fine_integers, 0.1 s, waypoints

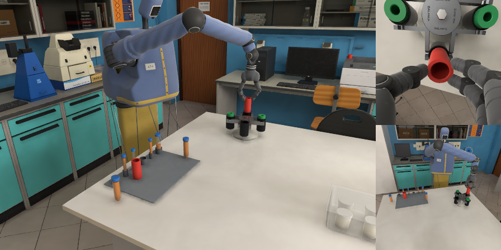R 616 372 1122, -2 -1 -100, -82 -57 2, 32, tips 0 -27 176, 15 28 178, -15 26 177. Base. Camera 1724 -1063 1666, -71 59 -38, 65 76 -2
61611,37169,112178,27668,-14543,-228,3183,0,-2706,17573,1517,2818,17776,-1517,2637,17729,0,0,0

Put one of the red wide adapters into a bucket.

61589,37138,110978,27605,-14514,-169,1748,0,-470,16728,1517,812,17137,-1517,945,17193,-18,52,-1
